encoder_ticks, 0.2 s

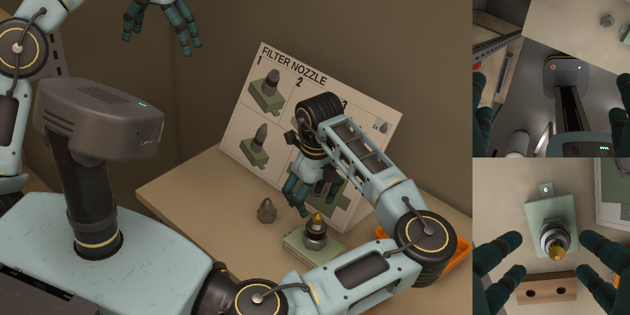R joints 94 45 -82 100 -87 100 -93, 485 -181 149, 3 -1 -100, 85 -52 3, 50, tips 18 -33 131, 19 33 131, -19 32 131, -19 -33 131. L joints 148 9 -129 45 -33 115 -61, 474 141 449, 0 0 -100, 0 -100 0, 112, tips 19 66 131, 19 -66 131, -19 -66 131, -19 66 131. Torso joints 659. Base. Camera -373 -413 992, 70 33 -64, 43 -90 0
3113,2557,1118,3185,1053,3180,987,50,18,-33,131,19,33,131,-19,32,131,-19,-33,131,3730,2148,582,2561,1668,3358,1353,112,19,66,131,19,-66,131,-19,-66,131,-19,66,131,659,0,0,2048

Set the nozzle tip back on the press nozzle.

3098,2438,1104,3087,1030,3159,870,50,18,-33,131,19,33,131,-19,33,131,-19,-33,131,3730,2149,583,2562,1669,3358,1353,112,19,66,131,19,-66,131,-19,-66,131,-19,66,131,659,0,0,2048
